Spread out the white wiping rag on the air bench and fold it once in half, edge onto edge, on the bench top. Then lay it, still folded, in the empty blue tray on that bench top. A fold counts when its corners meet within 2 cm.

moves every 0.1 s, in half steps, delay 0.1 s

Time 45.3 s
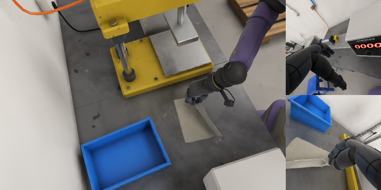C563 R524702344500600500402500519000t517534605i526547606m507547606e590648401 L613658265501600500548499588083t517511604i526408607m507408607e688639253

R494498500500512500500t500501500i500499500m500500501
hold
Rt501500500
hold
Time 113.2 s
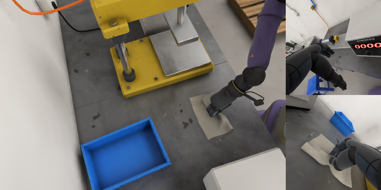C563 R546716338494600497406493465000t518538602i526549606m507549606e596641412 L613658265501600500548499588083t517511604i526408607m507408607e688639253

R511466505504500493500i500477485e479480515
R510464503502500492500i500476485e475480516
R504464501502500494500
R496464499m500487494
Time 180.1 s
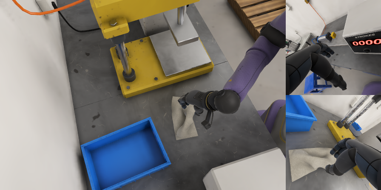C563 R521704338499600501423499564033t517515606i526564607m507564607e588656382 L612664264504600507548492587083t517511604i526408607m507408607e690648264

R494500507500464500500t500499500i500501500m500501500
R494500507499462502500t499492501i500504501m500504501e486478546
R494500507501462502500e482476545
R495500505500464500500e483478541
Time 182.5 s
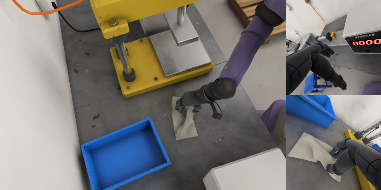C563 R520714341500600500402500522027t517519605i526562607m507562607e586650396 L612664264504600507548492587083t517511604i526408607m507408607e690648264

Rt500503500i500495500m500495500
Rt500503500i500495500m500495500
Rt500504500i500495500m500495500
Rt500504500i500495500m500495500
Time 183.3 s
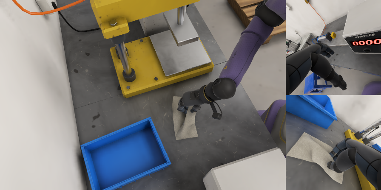C563 R520714341500600500402500522007t517527606i526549607m507549607e586650395 L612664264504600507548492587083t517511604i526408607m507408607e690648264

Rt500505500i500494500m500494500
Rt500505500i500494500m500494500
Rt500505500i500494500m500494500
Rt500506500
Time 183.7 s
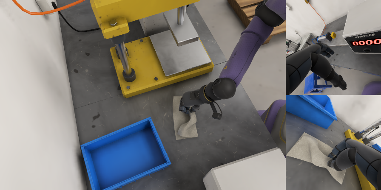C563 R520714341500600500402500522000t517529606i526544608m507544608e586650396 L612664264504600507548492587083t517511604i526408607m507408607e690648264

Rt500509497i500494497m500496498
Rt502526489i500483490m500489494
Rt505538479i500475482m500484491
R502494501498500499500t506542475i500473480m500483490
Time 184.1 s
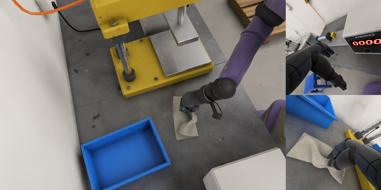C563 R520714341500600500402500522000t516530606i526542607m507542607e586650396 L612664264504600507548492587083t517511604i526408607m507408607e690648264

R498484501497498489500
R493472502496496476500e463480513
R489470503496494470500e451476512
R484474504494492467500
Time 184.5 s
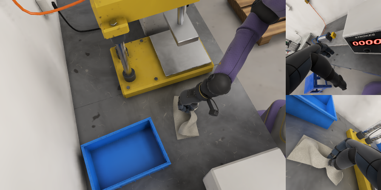C563 R518710341515599498403515519000t516531606i526542607m507542607e579647398 L612664264504600507548492587083t517511604i526408607m507408607e690648264

R481482503495494472500
R477490502495494478500
R474500504498496485500
R474504504498496491500
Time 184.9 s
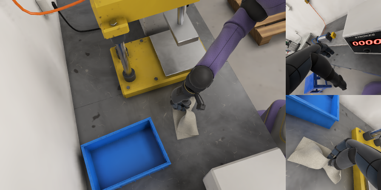C563 R513708342532595495407533514000t516531606i526542607m507542607e571644396 L612664264504600507548492587083t517511604i526408607m507408607e690648264

R487502503
R498498501
hold
hold
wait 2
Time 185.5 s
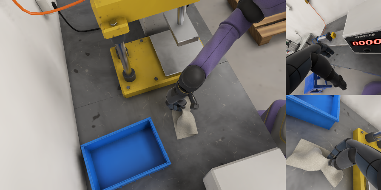C563 R511709342534594495407534513000t516531606i526542607m507542607e569643396 L612664264504600507548492587083t517511604i526408607m507408607e690648264

R504506501501498513500
R506516500504498526500
R508516500504496530500
R508514500504494532500
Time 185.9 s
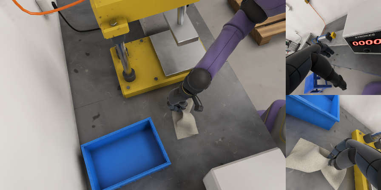C563 R511712342520598498403520512000t516531606i526542607m507542607e574645396 L612664264504600507548492587083t517511604i526408607m507408607e690648264

R508512500502494532500
R511510499501496529500
R508504500502498517500
hold
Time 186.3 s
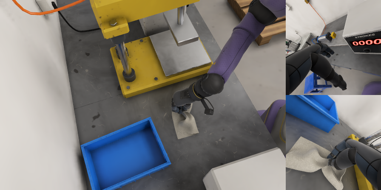C563 R512715342501600500400501509000t516531606i526542607m507542607e581648397 L612664264504600507548492587083t517511604i526408607m507408607e690648264

R502500501499500502500
hold
hold
R495498503500498500500
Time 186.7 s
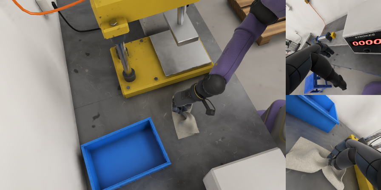C563 R512715342500600500400500509000t516531606i526542607m507542607e581648397 L612664264504600507548492587083t517511604i526408607m507408607e690648264

R488498505500496500500
R484498504500496500500
R486500505500496500500t506540476i500474480m500484490
Rt504530485i500484487m500493494
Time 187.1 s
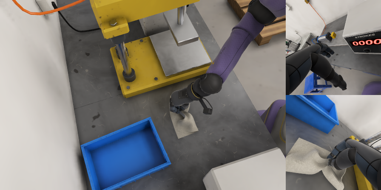C563 R509715342500600500400500506000t516531606i526542607m507542607e579647397 L612664264504600507548492587083t517511604i526408607m507408607e690648264

Rt501507496i500504496m500510500
Rt500489500i500518500m500515500
Rt500485500i500518500m500518500
Ri500515500m500514500
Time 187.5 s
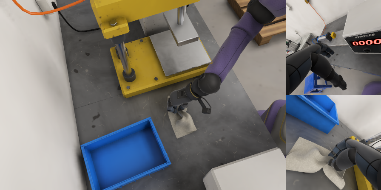C563 R509715343500600500400500505016t516525606i526556607m507556607e579647397 L612664264504600507548492587083t517511604i526408607m507408607e690648264

R502496501t500493500i500506500m500506500
Ri500501500m500501500
hold
hold
R502492501t500495500i500505500m500505500
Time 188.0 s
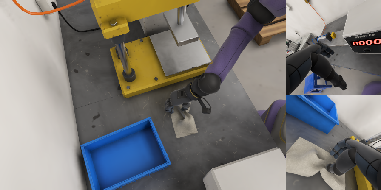C563 R509715343500600500400500505028t516518605i526562607m507562607e579647397 L612664264504600507548492587083t517511604i526408607m507408607e690648264

R502472501t500483500i500517500m500517500
R502454501t500473499i500527500m500527500e489484518
R505452497500506500500
R507464496500514500500
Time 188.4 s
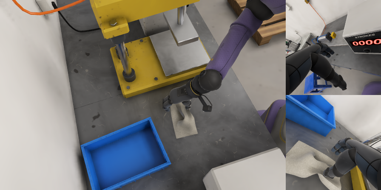C563 R509708342500600500400500507076t516495605i526586607m507586607e577645399 L612664264504600507548492587083t517511604i526408607m507408607e690648264

R505478495500524500500
R505488497500532500500
R505492497500536500500
R505492497500536500500
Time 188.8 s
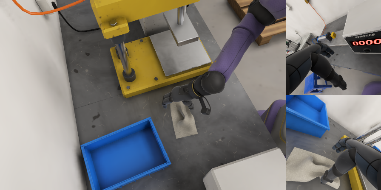C563 R510705341500600500404500529083t516490604i526590607m507590607e580649394 L612665264504600507548492587083t517511604i526408607m507408607e690648264

R505494497500536500500
R507494498500534500500
R507494498500534500500
R505494495502534501500e498512460
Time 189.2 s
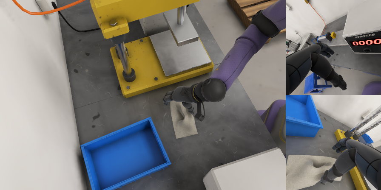C563 R510704341500600500415501553083t516490604i526590607m507590607e582653385 L612664264504600507548492587083t517511604i526408607m507408607e690648264

R505494495502536501500
R507494496500536500500
R507494496499534502500
R505494497499534502500
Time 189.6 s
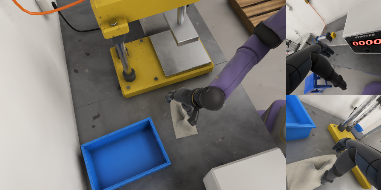C563 R511704339500600500433500574083t516490604i526590607m507590607e582656376 L612664264504600507548492587083t517511604i526408607m507408607e690648264

R505494497500536500500
R507494496500536500500
R507494496500534500500
R505494497500534500500
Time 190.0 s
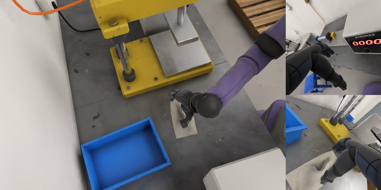C563 R512703338500600500455500589083t516490604i526590607m507590607e581657367 L612664264504600507548492587083t517511604i526408607m507408607e690648264

R505494495500536500500
R505494495500536500500
R507494496500534500500e486496465
R507494498500532500500
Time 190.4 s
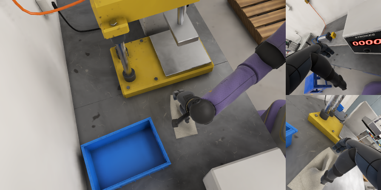C563 R513702337500600500480500598083t516490604i526590607m507590607e579657359 L612664264504600507548492587083t517511604i526408607m507408607e690648264

R504494499500520500500
R502496499500508500500
hold
hold
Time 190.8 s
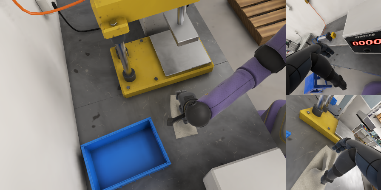C563 R513702337500600500490500599083t516490604i526590607m507590607e578656356 L612664264504600507548492587083t517511604i526408607m507408607e690648264

R496514507500508500500t500503501
R488530513500518500500t501507502i500497500m500499500
R486536513500522500500t501502501i500498500m500498500
R489534510499518502500t500507502i500496501
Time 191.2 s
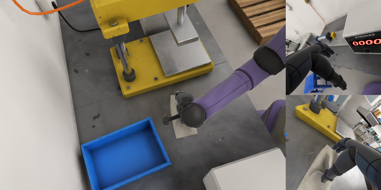C563 R511708339500600500501500600079t517495606i526589607m507589607e575655353 L612664264504600507548492587083t517511604i526408607m507408607e690648264

R494530507499510502500t500498500i500499500m500499500
R499528504
R502528501
R502526501t500496499i500503500m500503500
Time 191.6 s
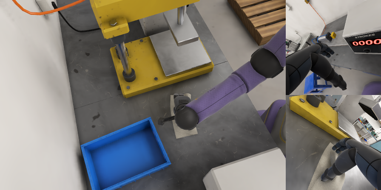C563 R509715340500600500505500600078t517493605i526588607m507588607e573654350 L612664264504600507548492587083t517511604i526408607m507408607e690648264

R502516499
R503506495t500495498i500505499m500505499
R503506495i500504499m500504499
R503508495t500495498i500506498m500506498
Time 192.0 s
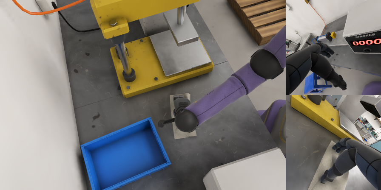C563 R509717339499600500505500600083t516490604i526592606m507592606e573653349 L613664264504600507548492587083t517511604i526408607m507408607e690648264

R503508495t501493497i500506498m500506498
R503508495t501491496i500507497m500507497
R503508495t501491495i500506497m500506497
R505510495t501492495i500507496m500507496
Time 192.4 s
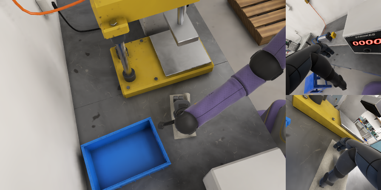C563 R509718337499600500505500600083t517482601i526599603m507599603e572653348 L613665264504600507548492587083t517511604i526408607m507408607e690648264

R505508495t500495497i500500499m500501500
R505508495t500498498i500495502m500497501
R503508495t499500500i500495502m500497502
R504510493498500499500t500499499i500500499m500501499
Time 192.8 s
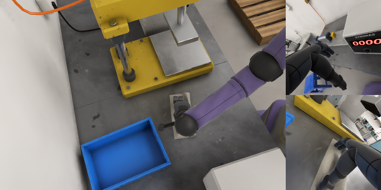C563 R509718336499600501505499600083t517478598i526602601m507602601e571652346 L613664264504600507548492587083t517511604i526408607m507408607e690648264

R504512493t500498498i500503497m500503497
R506512493t500496497i500506495m500506495
R506512493t500495496i500506495m500506495
R506510493t500495496i500505496m500505496
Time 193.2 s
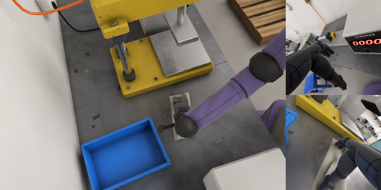C563 R509719335499600500506500600083t516474595i526607596m507607596e571652345 L613664264504600507548492587083t517511604i526408607m507408607e690648264

hold
R506502500t501499499i500502499m500502499
R506492502t501510506i500492504m500496502
R504478501t501522512i500482507m500491505
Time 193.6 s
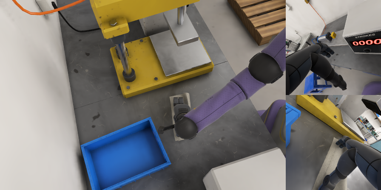C563 R509719334500600500505500600083t517473594i526609595m507609595e571652345 L612665264504600507548492587083t517511604i526408607m507408607e690648264

R504460501t501533513i500473507m500486505
R506448502500498500500t501530509i500477505m500490503
R509450506500492500500t501525504i500481503m500495502
R512454509500484500500t499477493i500504504m500504504
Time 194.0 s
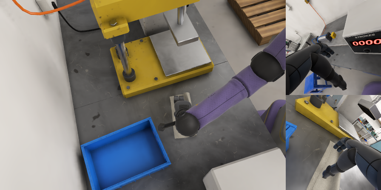C563 R510710335499600500503500600065t518508607i526588602m507588602e574654348 L612664264504600507548492587083t517511604i526408607m507408607e690648264

R517460513500474500500t499479496i500505504m500505504
R519466513500472500500i500504503m500504503e521512547
R514480508500482500500t501496499
Rt500499500
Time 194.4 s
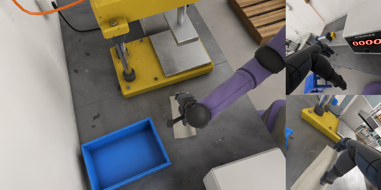C563 R513704337499600500486500599083t517488603i526593606m507593606e579656357 L612664264504600507548492587083t517511604i526408607m507408607e690648264

hold
hold
R502498501500486500500t500506502i500494501m500494501
R503498503500470500500t500513502i500488500m500488500
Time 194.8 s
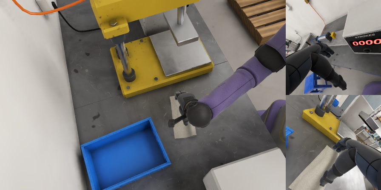C563 R513704337500600500481500598083t517488604i526592606m507592606e579656358 L612664264504600507548492587083t517511604i526408607m507408607e690648264

R503498503500464500500i500487500m500487500
R502498501500464500500t500512500i500488500m500488500
R502500501500464500500t500504500i500497500m500498500
R502500501500466500500t500518500i500488499m500493500
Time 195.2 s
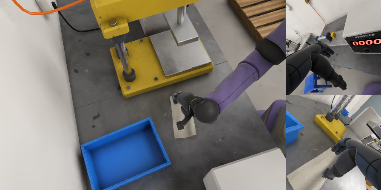C563 R513704337500600500455500589059t517503606i526578607m507578607e581657365 L612664264504600507548492587083t517511604i526408607m507408607e690648264

R502498501500466500500t500507500i500495500m500497500
R502498501500464500500t501521497i500485498m500492499
R502500501500464500500t500495499i500501500m500501500
R502500501500466500500e496492540
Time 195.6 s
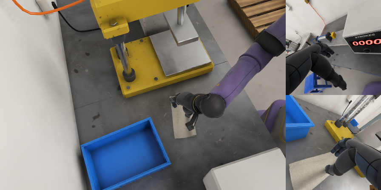C563 R513705337500600500433500574036t517518605i526569606m507569606e583657373 L612664264504600507548492587083t517511604i526408607m507408607e690648264

R502498501500466500500t499489501
R502498501498464499500
R502498501498464499500
R504500501500466500500
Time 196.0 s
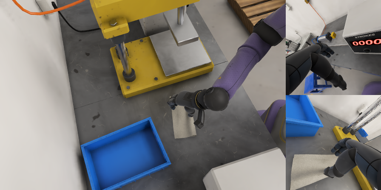C563 R513705337501600500416501554052t517507606i526574606m507574606e582654382 L612664264504600507548492587083t517511604i526408607m507408607e690648264

R504500501500466500500
R502498501500466500500
R500498500500464500500
R502498501501464498500
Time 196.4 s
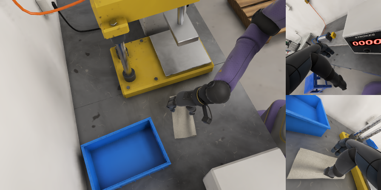C563 R513706337501600501405501530052t517507606i526574606m507574606e581651390 L612664264504600507548492587083t517511604i526408607m507408607e690648264

R502498501499464498500
R502498501498466499500e482476537
R504500501500466500500
R504500501500468500500
